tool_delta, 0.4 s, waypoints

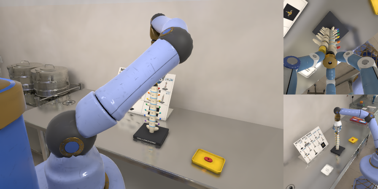R 72 218 791, 0 100 0, -18 0 -98, 25, tips 0 -22 146, 17 10 147, -18 10 147. Base. Camera 525, 1 35 94, 100 -4 0

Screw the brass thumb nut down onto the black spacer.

R500500499500500506482t500510496i490494494m514493494 B500500500
